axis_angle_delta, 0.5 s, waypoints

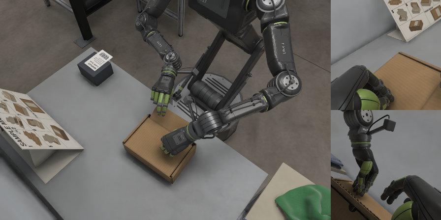R 540 155 902, 64 38 -67, 58 35 74, 41, tips 15 19 124, 24 75 125, 6 75 125, -10 40 66, -22 39 60. L 613 254 877, -4 -35 -94, -97 25 -5, 0, tips 13 -51 121, 21 -50 125, 3 -50 125, -12 -49 120, -28 -53 109. Base. Camera 903 573 1801, -35 -39 -85, -72 70 -2

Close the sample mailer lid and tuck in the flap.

right position: 0.0 0.0 -0.2; rotation: -0.39 0.92 0.02 1.5; gripper: 4.0; thumb: 0.0 0.2 0.0; index: 0.0 0.0 0.0; ring: 0.0 0.0 0.0; little: 0.0 0.0 0.0
left position: -0.2 0.0 -0.7; rotation: -0.30 0.95 0.10 0.5; thumb: 0.4 -1.4 -0.7; index: -0.1 1.1 -0.5; middle: 0.1 0.6 -0.3; ring: 0.0 -0.1 0.1; little: 0.0 0.0 0.0
base: 0.0 0.0 0.0
